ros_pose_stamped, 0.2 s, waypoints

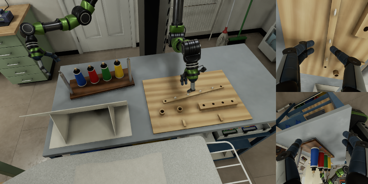R 715 -377 95, -11 40 -91, -96 -28 -1, 110, tips 0 -65 146, 12 62 147, -12 63 147. L 542 443 72, -3 -2 -100, 78 63 -3, 41, tips 0 30 145, 12 -28 147, -12 -29 147. Base. Camera 1182 448 813, -54 -27 -80, -40 92 -4
right_pose: {position: {x: 0.7146, y: -0.3767, z: 0.0952}, orientation: {x: -0.781, y: 0.587, z: 0.170, w: 0.131}}
right_gripper: {position: 0.1101}
right_thumb: {thumb_x: 0.0000, thumb_y: -0.0646, thumb_z: 0.1460}
right_index: {index_x: 0.0115, index_y: 0.0623, index_z: 0.1471}
right_middle: {middle_x: -0.0115, middle_y: 0.0629, middle_z: 0.1468}
left_pose: {position: {x: 0.5424, y: 0.4435, z: 0.0721}, orientation: {x: -0.432, y: -0.902, z: 0.016, w: 0.007}}
left_gripper: {position: 0.0414}
left_thumb: {thumb_x: 0.0000, thumb_y: 0.0300, thumb_z: 0.1455}
left_index: {index_x: 0.0115, index_y: -0.0285, index_z: 0.1469}
left_middle: {middle_x: -0.0115, middle_y: -0.0286, middle_z: 0.1469}
base: {forward: 0.0000, left: 0.0000, turn_left: 0.000}

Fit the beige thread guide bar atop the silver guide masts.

right_pose: {position: {x: 0.7145, y: -0.3769, z: 0.0952}, orientation: {x: -0.781, y: 0.587, z: 0.170, w: 0.131}}
right_gripper: {position: 0.1103}
right_thumb: {thumb_x: 0.0000, thumb_y: -0.0646, thumb_z: 0.1461}
right_index: {index_x: 0.0115, index_y: 0.0627, index_z: 0.1470}
right_middle: {middle_x: -0.0115, middle_y: 0.0633, middle_z: 0.1467}
left_pose: {position: {x: 0.5479, y: 0.4704, z: 0.0564}, orientation: {x: -0.426, y: -0.905, z: 0.011, w: 0.008}}
left_gripper: {position: 0.0411}
left_thumb: {thumb_x: 0.0000, thumb_y: 0.0293, thumb_z: 0.1454}
left_index: {index_x: 0.0115, index_y: -0.0286, index_z: 0.1469}
left_middle: {middle_x: -0.0115, middle_y: -0.0280, middle_z: 0.1469}
base: {forward: 0.0000, left: 0.0001, turn_left: 0.000}
